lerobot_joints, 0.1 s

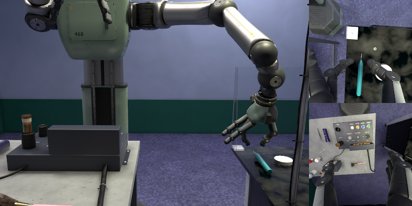R joints 134 -14 -121 56 -84 57 60, 557 64 426, 0 0 -100, 0 100 0, 126, tips 0 -75 145, 23 74 147, 0 74 147, -23 74 147. L joints 94 55 -137 55 -71 29 -1, 446 603 36, -28 -4 -96, 1 100 -4, 32, tips 0 25 145, 23 -103 129, 0 -24 147, -23 -102 129. Torso joints 739. Camera 1367 273 352, -98 -1 -20, -1 100 0
{"right_j1.pos": 133.7, "right_j2.pos": -13.6, "right_j3.pos": -121.2, "right_j4.pos": 56.3, "right_j5.pos": -84.1, "right_j6.pos": 57.4, "right_j7.pos": 60.4, "right_grip.pos": 100, "right_thumb_x.pos": 0.0, "right_thumb_y.pos": -75.3, "right_thumb_z.pos": 145.1, "right_index_x.pos": 23.0, "right_index_y.pos": 73.6, "right_index_z.pos": 146.7, "right_middle_x.pos": 0.0, "right_middle_y.pos": 73.6, "right_middle_z.pos": 146.7, "right_ring_x.pos": -23.0, "right_ring_y.pos": 73.6, "right_ring_z.pos": 146.7, "left_j1.pos": 94.1, "left_j2.pos": 54.6, "left_j3.pos": -136.8, "left_j4.pos": 54.8, "left_j5.pos": -71.3, "left_j6.pos": 28.6, "left_j7.pos": -1.0, "left_grip.pos": 25, "left_thumb_x.pos": 0.0, "left_thumb_y.pos": 25.5, "left_thumb_z.pos": 145.1, "left_index_x.pos": 23.0, "left_index_y.pos": -103.0, "left_index_z.pos": 128.7, "left_middle_x.pos": 0.0, "left_middle_y.pos": -24.0, "left_middle_z.pos": 146.8, "left_ring_x.pos": -23.0, "left_ring_y.pos": -102.3, "left_ring_z.pos": 129.3, "t1.pos": 739.3}

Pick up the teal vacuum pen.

{"right_j1.pos": 133.6, "right_j2.pos": -13.6, "right_j3.pos": -121.3, "right_j4.pos": 56.2, "right_j5.pos": -84.1, "right_j6.pos": 57.4, "right_j7.pos": 60.4, "right_grip.pos": 100, "right_thumb_x.pos": 0.0, "right_thumb_y.pos": -75.3, "right_thumb_z.pos": 145.1, "right_index_x.pos": 23.0, "right_index_y.pos": 73.6, "right_index_z.pos": 146.8, "right_middle_x.pos": 0.0, "right_middle_y.pos": 73.6, "right_middle_z.pos": 146.8, "right_ring_x.pos": -23.0, "right_ring_y.pos": 73.6, "right_ring_z.pos": 146.8, "left_j1.pos": 89.5, "left_j2.pos": 54.0, "left_j3.pos": -130.2, "left_j4.pos": 50.4, "left_j5.pos": -69.4, "left_j6.pos": 26.7, "left_j7.pos": -2.4, "left_grip.pos": 25, "left_thumb_x.pos": 0.0, "left_thumb_y.pos": 25.4, "left_thumb_z.pos": 145.2, "left_index_x.pos": 23.0, "left_index_y.pos": -102.9, "left_index_z.pos": 128.8, "left_middle_x.pos": 0.0, "left_middle_y.pos": -23.5, "left_middle_z.pos": 147.1, "left_ring_x.pos": -23.0, "left_ring_y.pos": -102.5, "left_ring_z.pos": 129.1, "t1.pos": 739.4}
